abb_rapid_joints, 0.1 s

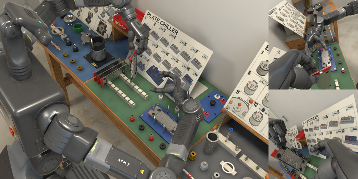R joints 54 55 -50 92 137 -51 7, 487 -139 205, -39 88 -27, 91 41 1, 77, tips 15 1 124, 24 93 125, 7 93 126, -10 40 66, -21 39 60. L joints 103 28 -81 85 116 -69 -6, 474 -6 283, -25 -10 -96, -36 93 0, 0, tips 15 -39 124, 24 -54 125, 6 -53 125, -10 -43 56, -22 -42 51. Torso joints 252. Base. Camera -105 -747 1103, 41 53 -75, 79 -61 0
T_ROB_R: MoveAbsJ [53.6,54.7,-49.8,92.0,137.2,-50.7,7.1], vmax, fine, tool0;
T_ROB_R: g_MoveTo 76.7;
T_ROB_R: Set_thumb [15.1,1.0,124.4];
T_ROB_R: Set_index [23.9,92.6,125.2];
T_ROB_R: Set_middle [6.7,92.7,125.6];
T_ROB_R: Set_ring [-10.0,40.4,66.0];
T_ROB_R: Set_little [-21.5,38.7,59.8];
T_ROB_L: MoveAbsJ [103.0,27.9,-80.8,85.4,116.3,-68.7,-5.8], vmax, fine, tool0;
T_ROB_L: g_MoveTo 0.0;
T_ROB_L: Set_thumb [15.3,-38.9,124.2];
T_ROB_L: Set_index [23.7,-54.2,125.4];
T_ROB_L: Set_middle [6.0,-52.9,124.5];
T_ROB_L: Set_ring [-10.1,-43.1,55.6];
T_ROB_L: Set_little [-22.1,-42.2,50.7];
Set_torso [251.7];
Set_base [0.0,0.0,0.0];

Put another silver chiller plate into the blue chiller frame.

T_ROB_R: MoveAbsJ [50.6,50.5,-46.6,88.8,144.0,-53.2,3.9], vmax, fine, tool0;
T_ROB_R: g_MoveTo 76.8;
T_ROB_R: Set_thumb [15.2,0.9,124.4];
T_ROB_R: Set_index [23.9,93.0,125.2];
T_ROB_R: Set_middle [6.7,92.4,125.6];
T_ROB_R: Set_ring [-10.0,40.5,66.1];
T_ROB_R: Set_little [-21.2,38.7,59.9];
T_ROB_L: MoveAbsJ [106.0,23.1,-82.4,83.6,114.3,-65.4,4.0], vmax, fine, tool0;
T_ROB_L: g_MoveTo 0.2;
T_ROB_L: Set_thumb [16.9,-51.1,120.2];
T_ROB_L: Set_index [22.6,-49.3,123.6];
T_ROB_L: Set_middle [5.9,-47.1,122.2];
T_ROB_L: Set_ring [-10.4,-42.5,55.7];
T_ROB_L: Set_little [-21.4,-41.4,51.1];
Set_base [0.0,-0.1,0.0];
